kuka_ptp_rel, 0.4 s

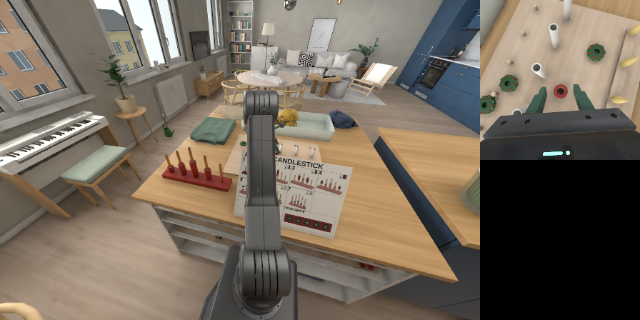R joints -14 56 64 -35 58 -83, 736 7 85, 22 -45 -87, -90 -44 0, 53. Torso joints 455. Base. Head 15 40. Camera -85 22 666, 74 19 -65, 25 -97 0

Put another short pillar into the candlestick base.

PTP_REL {A1 0.34, A2 2.75, A3 0.65, A4 -1.33, A5 -2.92, A6 2.08}
